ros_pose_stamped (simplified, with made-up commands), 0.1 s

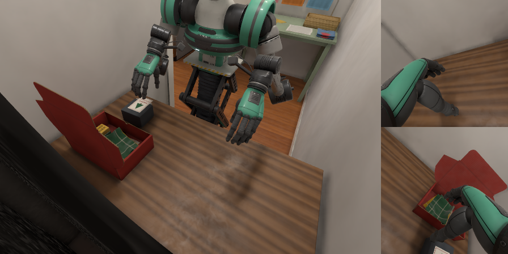R 436 -56 253, 14 1 -99, 98 13 14, 90, tips 15 -6 125, 21 99 126, 3 99 125, -12 100 121, -28 100 105. L 469 314 268, 21 -20 -96, -94 -31 -14, 90, tips 15 6 124, 21 -99 125, 4 -99 126, -12 -99 122, -28 -99 105. Base. Camera 912 417 694, -62 -36 -70, -53 85 4
right_pose: {position: {x: 0.4361, y: -0.0556, z: 0.2527}, orientation: {x: 0.658, y: 0.750, z: 0.050, w: 0.049}}
right_gripper: {position: 0.0896}
right_thumb: {thumb_x: 0.0153, thumb_y: -0.0055, thumb_z: 0.1245}
right_index: {index_x: 0.0213, index_y: 0.0991, index_z: 0.1259}
right_middle: {middle_x: 0.0034, middle_y: 0.0989, middle_z: 0.1252}
right_ring: {ring_x: -0.0125, ring_y: 0.0995, ring_z: 0.1214}
right_little: {little_x: -0.0282, little_y: 0.0998, little_z: 0.1047}
left_pose: {position: {x: 0.4693, y: 0.3145, z: 0.2685}, orientation: {x: 0.796, y: -0.587, z: 0.147, w: 0.019}}
left_gripper: {position: 0.0901}
left_thumb: {thumb_x: 0.0147, thumb_y: 0.0061, thumb_z: 0.1242}
left_index: {index_x: 0.0212, index_y: -0.0990, index_z: 0.1255}
left_middle: {middle_x: 0.0040, middle_y: -0.0989, middle_z: 0.1257}
left_ring: {ring_x: -0.0123, ring_y: -0.0995, ring_z: 0.1218}
left_little: {little_x: -0.0281, little_y: -0.0995, little_z: 0.1050}
base: {forward: 0.0000, left: 0.0000, turn_left: 0.000}

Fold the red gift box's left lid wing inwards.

right_pose: {position: {x: 0.4429, y: -0.0671, z: 0.2515}, orientation: {x: 0.675, y: 0.734, z: 0.072, w: 0.037}}
right_gripper: {position: 0.0894}
right_thumb: {thumb_x: 0.0152, thumb_y: -0.0062, thumb_z: 0.1245}
right_index: {index_x: 0.0212, index_y: 0.0983, index_z: 0.1258}
right_middle: {middle_x: 0.0035, middle_y: 0.0991, middle_z: 0.1252}
right_ring: {ring_x: -0.0125, ring_y: 0.0997, ring_z: 0.1214}
right_little: {little_x: -0.0280, little_y: 0.1005, little_z: 0.1043}
left_pose: {position: {x: 0.4793, y: 0.3074, z: 0.2654}, orientation: {x: 0.789, y: -0.591, z: 0.166, w: 0.034}}
left_gripper: {position: 0.0906}
left_thumb: {thumb_x: 0.0147, thumb_y: 0.0064, thumb_z: 0.1241}
left_index: {index_x: 0.0211, index_y: -0.0988, index_z: 0.1254}
left_middle: {middle_x: 0.0040, middle_y: -0.0991, middle_z: 0.1257}
left_ring: {ring_x: -0.0123, ring_y: -0.0993, ring_z: 0.1217}
left_little: {little_x: -0.0280, little_y: -0.0995, little_z: 0.1055}
base: {forward: 0.0001, left: -0.0002, turn_left: 0.000}
